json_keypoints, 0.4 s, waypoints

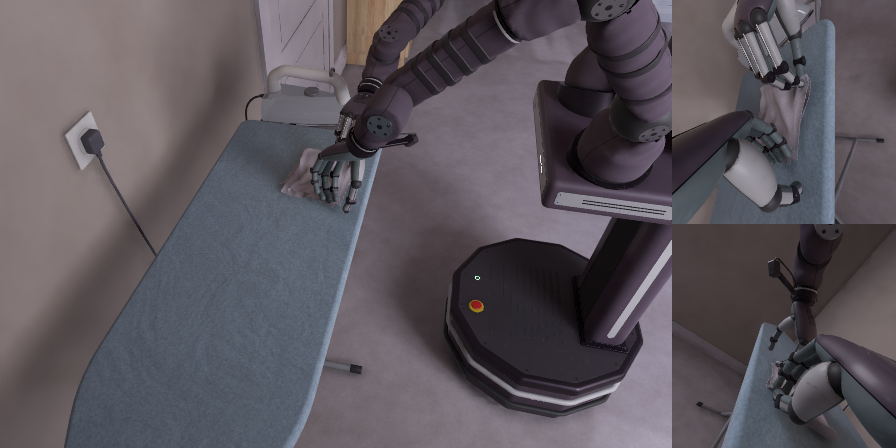R 602 200 905, 10 50 -86, 10 85 51, 0, tips 15 39 137, 21 52 140, 4 50 139, -13 48 136, -28 50 121. L 611 346 901, 10 33 -94, -69 70 18, 36, tips 15 -16 140, 21 -67 141, 4 -68 141, -13 -68 136, -27 -71 120. Camera 437 1115 1622, 16 -69 -71, -97 -22 -1
{"right": {"points": [590.4, 139.7, 1008.1, 601.1, 191.4, 899.9, 603.0, 208.5, 910.1], "thumb": [14.9, 39.0, 137.2], "index": [20.6, 51.5, 139.8], "middle": [3.9, 49.7, 138.9], "ring": [-12.9, 47.6, 136.4], "little": [-27.5, 49.5, 120.7]}, "left": {"points": [599.1, 305.6, 1013.8, 591.4, 365.1, 906.2, 630.3, 326.0, 896.4], "thumb": [15.1, -16.4, 139.6], "index": [20.8, -67.3, 140.7], "middle": [4.2, -67.5, 140.7], "ring": [-12.7, -68.5, 135.6], "little": [-27.1, -70.7, 120.3]}}

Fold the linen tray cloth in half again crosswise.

{"right": {"points": [593.8, 146.1, 1012.5, 601.0, 187.2, 899.6, 602.9, 205.3, 908.1], "thumb": [15.9, 39.1, 137.2], "index": [20.5, 49.5, 138.8], "middle": [3.9, 52.7, 139.9], "ring": [-12.9, 52.6, 136.4], "little": [-27.5, 55.5, 120.7]}, "left": {"points": [599.2, 305.8, 1013.6, 591.3, 365.7, 906.2, 630.4, 326.4, 896.2], "thumb": [15.0, -15.9, 139.5], "index": [21.8, -67.3, 140.7], "middle": [4.2, -67.9, 140.6], "ring": [-12.6, -68.7, 135.6], "little": [-27.1, -70.9, 120.3]}}
